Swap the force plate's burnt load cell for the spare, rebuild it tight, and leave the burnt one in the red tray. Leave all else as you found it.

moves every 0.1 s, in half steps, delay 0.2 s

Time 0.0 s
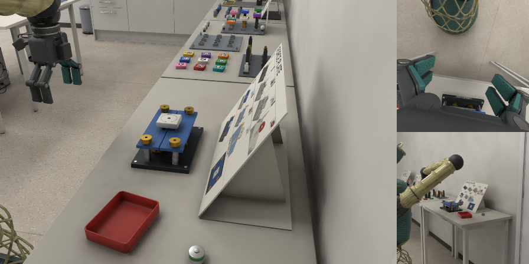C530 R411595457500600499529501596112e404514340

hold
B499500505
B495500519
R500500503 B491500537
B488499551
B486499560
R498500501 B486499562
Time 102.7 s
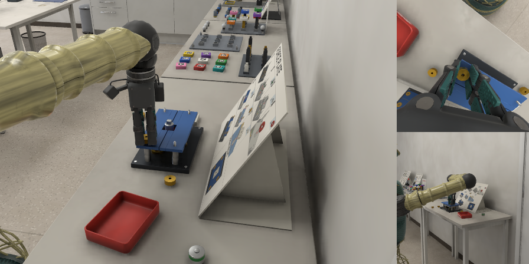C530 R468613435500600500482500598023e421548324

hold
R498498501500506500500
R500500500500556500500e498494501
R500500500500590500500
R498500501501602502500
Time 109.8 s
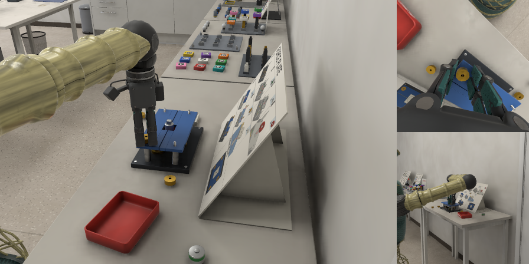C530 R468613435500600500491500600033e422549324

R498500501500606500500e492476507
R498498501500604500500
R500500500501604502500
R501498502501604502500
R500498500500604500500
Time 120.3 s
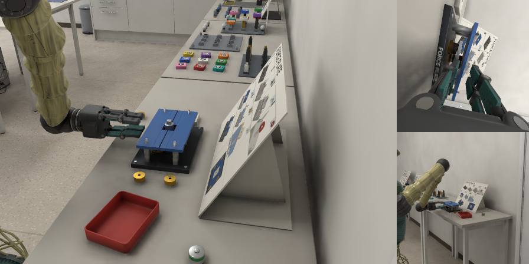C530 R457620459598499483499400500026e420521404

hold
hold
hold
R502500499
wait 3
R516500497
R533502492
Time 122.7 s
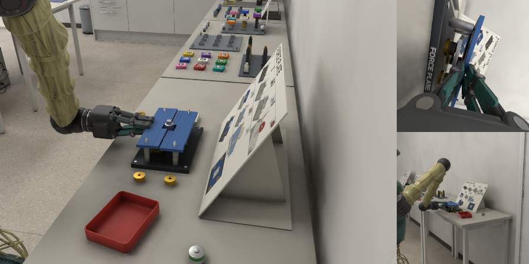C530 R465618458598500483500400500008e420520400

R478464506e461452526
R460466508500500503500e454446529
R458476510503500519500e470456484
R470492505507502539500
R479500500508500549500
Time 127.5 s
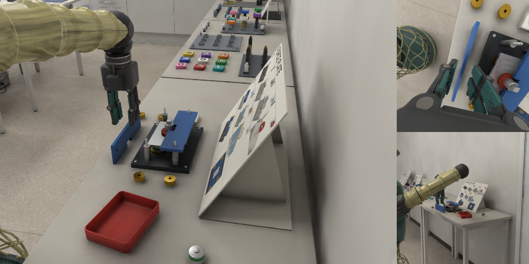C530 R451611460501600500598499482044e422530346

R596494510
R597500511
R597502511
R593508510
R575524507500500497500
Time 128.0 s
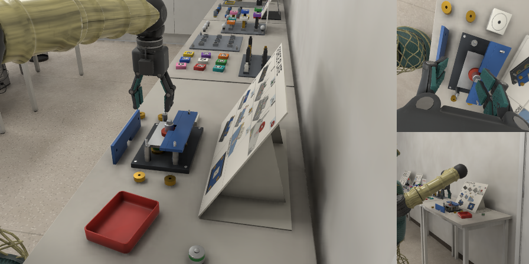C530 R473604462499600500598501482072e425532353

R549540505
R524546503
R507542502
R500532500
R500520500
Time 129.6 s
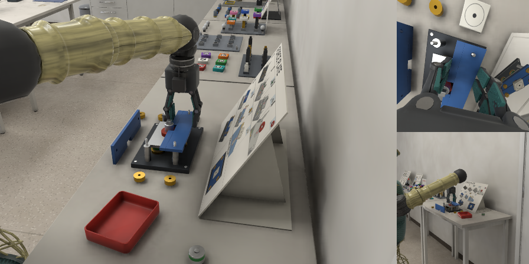C530 R490617464500600500598500482057e431542361

R500460500
R498454504
R492452528
R487458559
R481474585
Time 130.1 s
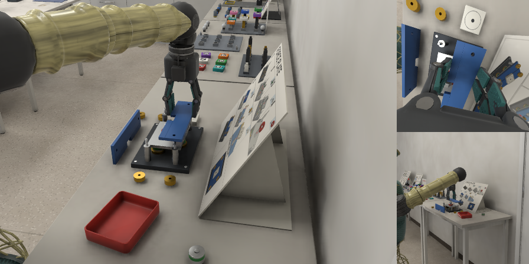C530 R489608465500600500598500482057e430538361

R477492599
R475500603
R475500603
R475498603
R475500603
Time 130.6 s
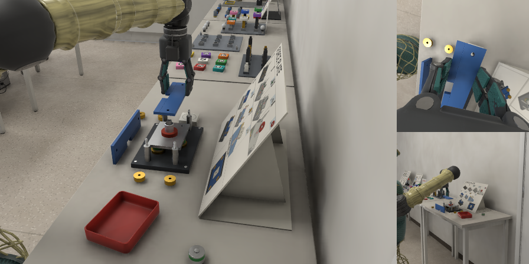C530 R484603490500600499598500482057e430536381

R475500603
R475500603
R475500603
R475500603
R475502603
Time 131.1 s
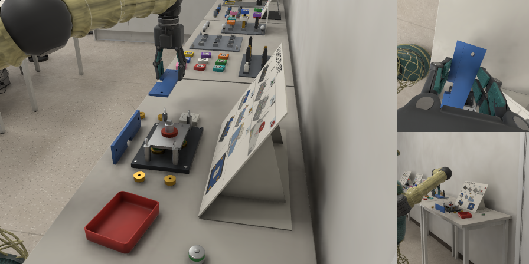C530 R477603518500600499598500482057e429539406

R476510598
R483542573
R491574545
R497592518
R498590504
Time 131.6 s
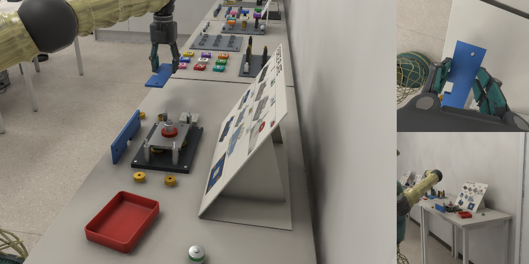C530 R472610542500600499598500482057e423546432

R499574498
R500554497
R502532499
R499518498
hold
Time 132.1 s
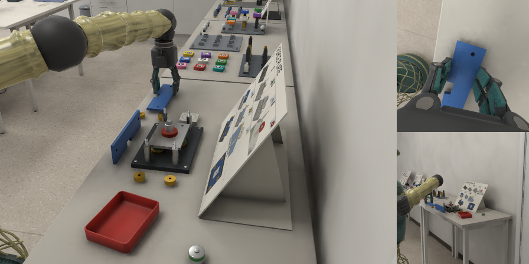C530 R471630544500600500598500482057e425557434

R499502498
hold
R500502500
R500502500501500502515
hold
hold
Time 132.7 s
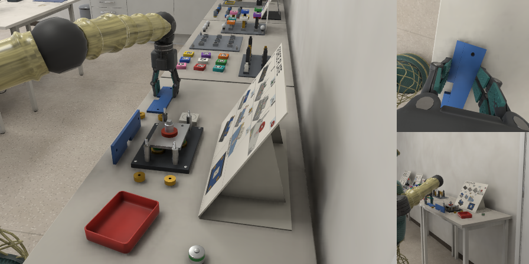C530 R471631544501600500598499482057e426558434

hold
hold
hold
R500480500
R500458500500500500470
R500432500
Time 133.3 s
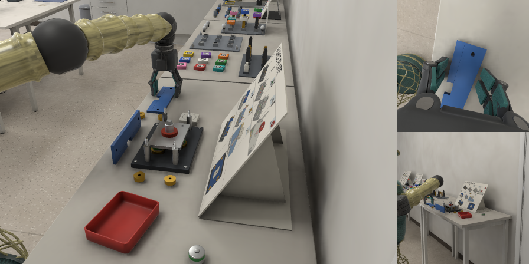C530 R471631544500600500598500482072e426558433

R499418498
R501408486
R504414468
R507442438e507452441
R511474411
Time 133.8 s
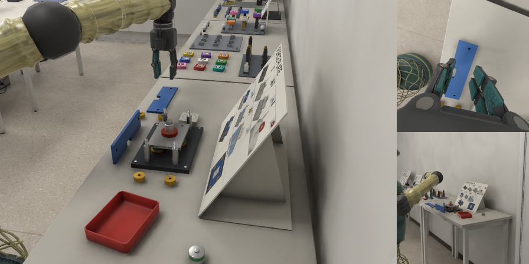C530 R472610542500600500598500482042e424549432

R512492397
R512498395
R510500396498500501500
R510502396
R510502396
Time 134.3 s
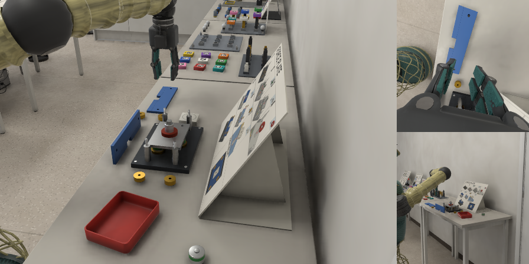C530 R474605517501600501598499482042e428539408

R510500396
R510500396
R510500396
R512502395
R512502395
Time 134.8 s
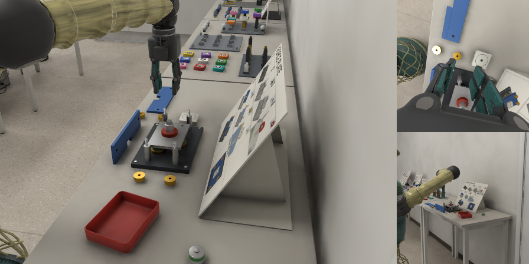C530 R477605489501600500598500482042e430536381

R510502396
R510502401
R509516418
R507530441
R504540470
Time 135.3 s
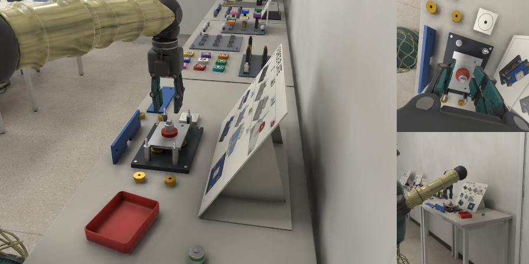C530 R480605461500600501598500482042e427535355

R501540492
R498534501
R500522500
R500512500
hold
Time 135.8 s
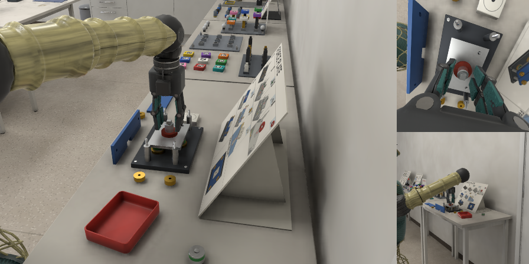C530 R481615455500600500598500482042e427539349

hold
R500498500500500500475
hold
hold
hold
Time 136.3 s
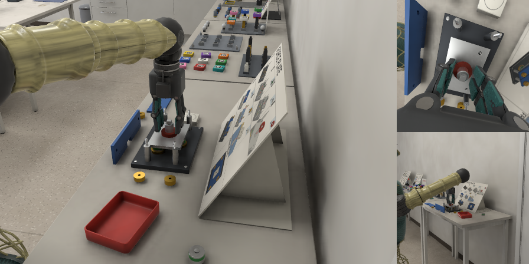C530 R481616455500600500598500482037e428540349

R500500500500500500492
hold
hold
hold
R498484501
R500466503
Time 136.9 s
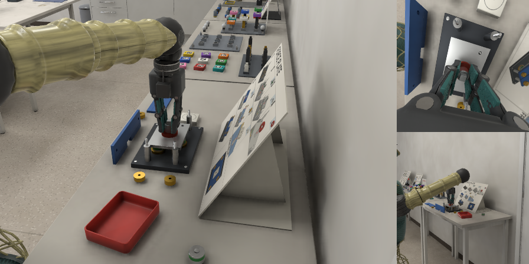C530 R481616455500600500598500482021e428540349

R500440513
R504424529
R510442563
R516474592
R519496608499500498500
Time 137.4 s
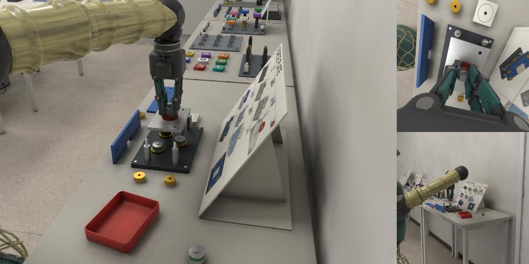C530 R481603459500600500598500482021e426535352

R520498609
R519498608
R519498608
R519500608
R519500608
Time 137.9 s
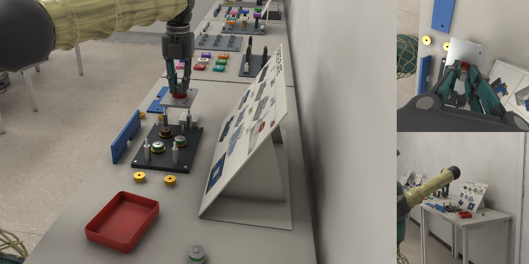C530 R487602488500600499598500482021e430536380

R519500608
R519504605
R517524593
R513548576
R508572543
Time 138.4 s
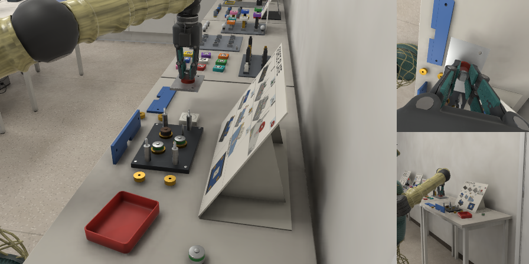C530 R492602517499600500598500482021e429544412

R503586513
R503576497
R500556497
R499534498
R499518498
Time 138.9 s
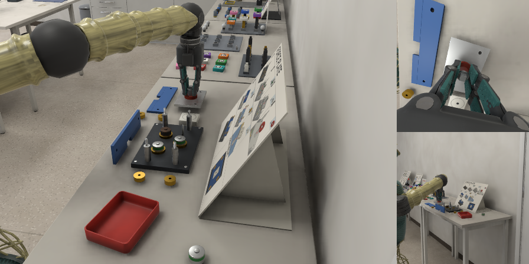C530 R494622525500600500598500482021e429556424

hold
R500502500
hold
hold
R500498500
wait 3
R500500500500500500521
hold
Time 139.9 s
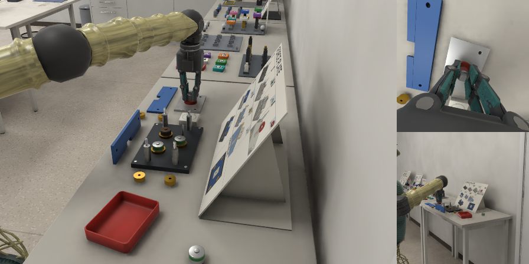C530 R494625525500600500598500482021e430558423

hold
hold
hold
hold
R500472500
R500444497500500500508
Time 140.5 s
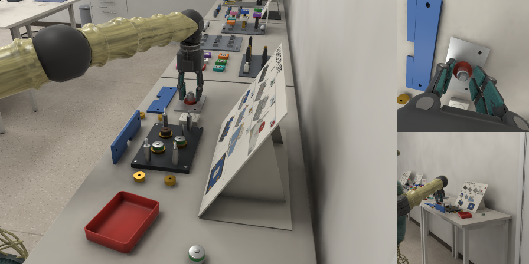C530 R494625525500600500598500482042e430559423

R498422489
R495420476
R490440445
R482468415
R480486398
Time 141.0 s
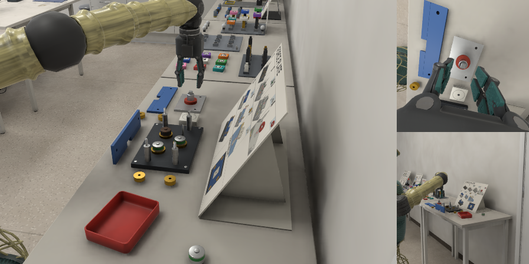C530 R493611523501600500598499482050e429551421

R481496395
R479498396
R478500395
R479502394
R481502395
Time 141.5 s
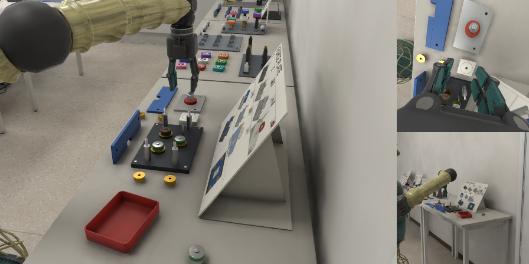C530 R488606497501600500598499482050e432541390

R481500395
R481500395
R479504396
R481510405
R487522430
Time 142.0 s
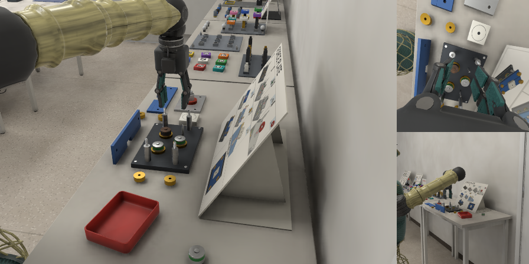C530 R483606468501600500598499482050e429537361

R490532455
R496526480
hold
hold
hold
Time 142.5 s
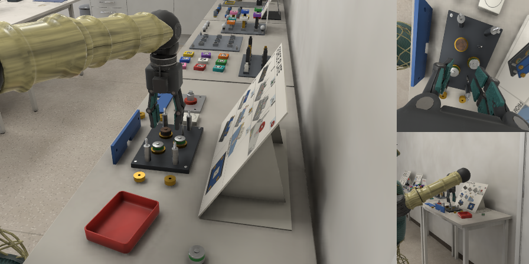C530 R479612452500600500598500482050e426539345

R495506528500500500492
R490514556
R488524569
R489532560
R493540535
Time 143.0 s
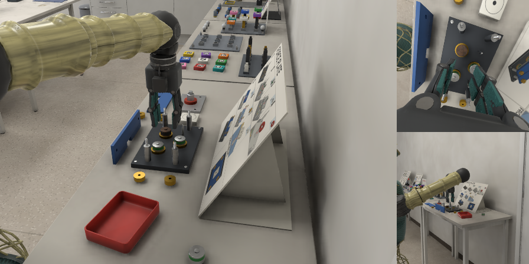C530 R478613457500600500598500482042e428539350

R498542513
R500536503
R498528501
R498516501
hold
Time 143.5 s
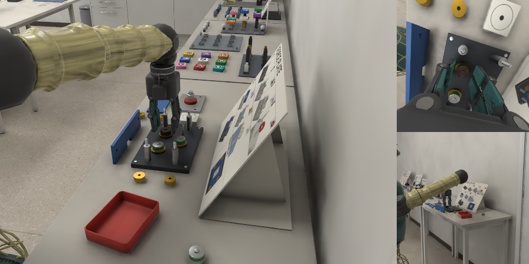C530 R477623466500600500598500482042e431543357

hold
R500500500500500500481
R500500500
hold
hold
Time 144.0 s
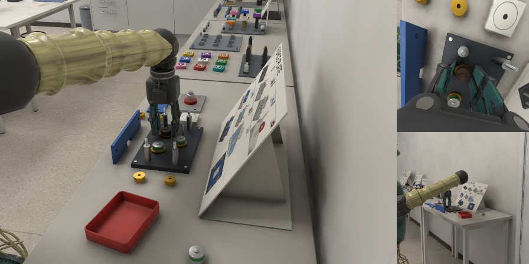C530 R477625466500600500598500482034e431544357

hold
R500498500500500500493
R500498500500500500504
hold
hold
hold
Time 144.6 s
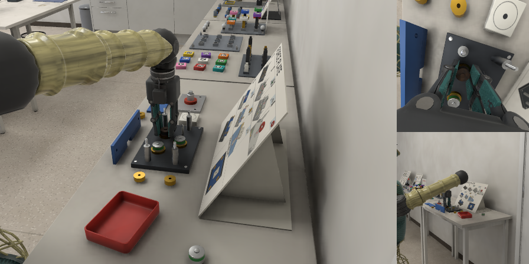C530 R477625466500600500598500482027e431544357

hold
R500480500
R500458500
R497434497
R496420490
R493426461500502500500
R487448430500504500500
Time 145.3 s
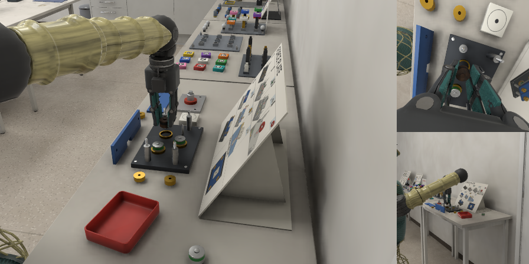C530 R477615465500600500598500482027e430540356

R484472408500506500500
R483492398498506501500
R483500398498508501500
R482500397498508501500
R480500398498508501500
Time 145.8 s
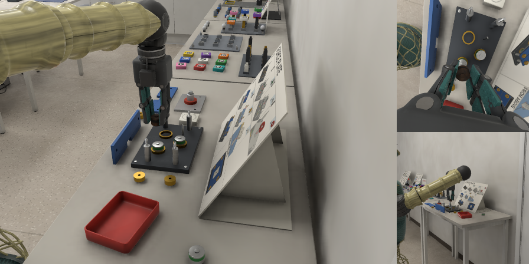C530 R473605444501600500597499478027e422534338

R480500398498508501500
R482500397498508501500
R483500398498508501500
R483500398498508501500
R482500397498508501500
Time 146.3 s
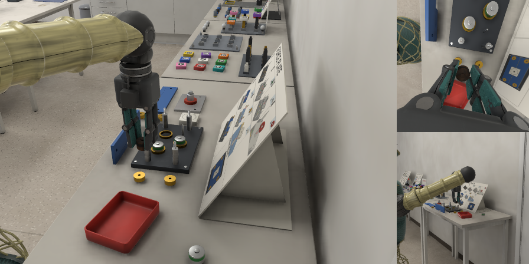C530 R468605415501600500595499470027e410535314

R482500397500508500500e442524421
R482502399500508500500e443528425
R484522411498508501500
R487542427498506501500
R493554456498504501500
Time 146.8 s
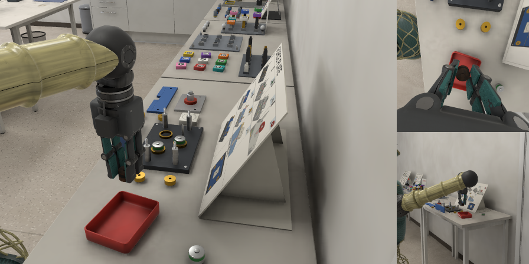C530 R463606388501600501593499463027e394540292

R498550483
R500532500
hold
hold
hold
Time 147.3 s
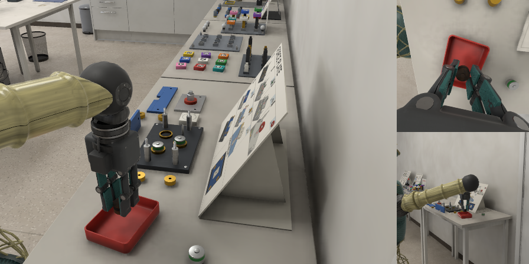C530 R462617380500600500592500461027e389546285

hold
hold
hold
R500498503
hold
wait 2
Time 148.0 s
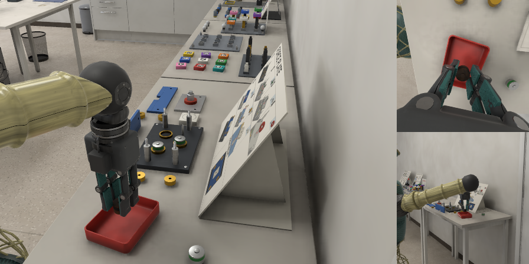C530 R462617380500600500592500461027e389546285

R501520507
R502540511
R502544509
R500534503
R497524500
R498516501
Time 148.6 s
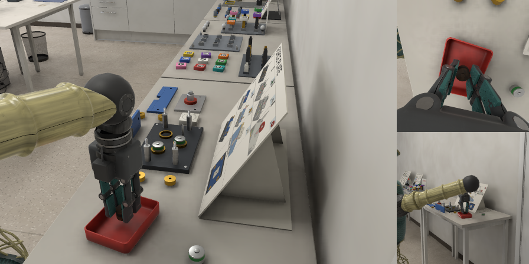C530 R462624381500600500592500461027e391548286

R500508503
hold
hold
hold
R498500501500500500513
hold
